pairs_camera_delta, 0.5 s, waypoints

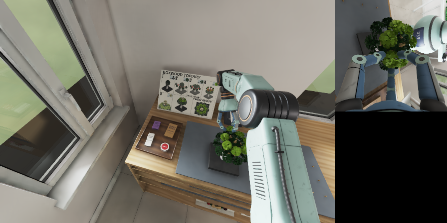R 314 85 677, 13 99 8, -79 15 -60, 31, tips 0 -23 146, 21 12 146, -20 12 146. Base. Head 15 48. Camera 1570, 0 -67 -74

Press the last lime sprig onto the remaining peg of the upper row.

position x=+1 y=+5 z=+0 grip=-15 thumb thumb_x=+0 thumb_y=+6 thumb_z=-2 index index_x=-7 index_y=-3 index_z=-3 middle middle_x=+8 middle_y=-4 middle_z=-3 | base forward=+0 left=+0 turn_left=+0.0
